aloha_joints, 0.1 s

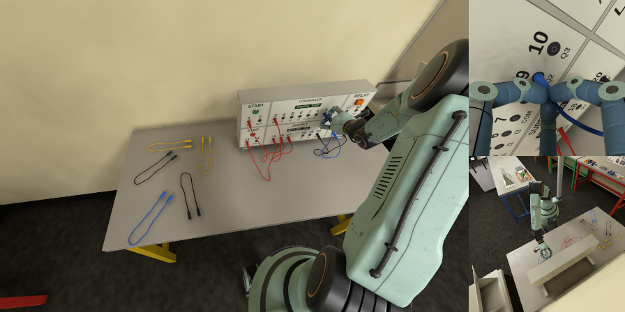R joints 39 40 109 127 43 28, 583 -315 208, 88 -4 -48, -47 4 -88, 5, tips 0 -8 131, 9 6 132, -10 8 132. Torso joints 320. Base. Head -9 54. Camera 39 199 762, 58 -9 -81, -15 -99 0
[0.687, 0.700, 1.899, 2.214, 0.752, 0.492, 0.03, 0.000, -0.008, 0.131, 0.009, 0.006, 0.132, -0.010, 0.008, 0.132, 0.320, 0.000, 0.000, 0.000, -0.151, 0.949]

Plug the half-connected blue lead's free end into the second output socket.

[0.683, 0.703, 1.892, 2.214, 0.751, 0.493, 0.00, 0.000, -0.001, 0.126, -0.004, -0.002, 0.122, 0.002, -0.001, 0.122, 0.320, 0.000, 0.000, 0.000, -0.148, 0.948]
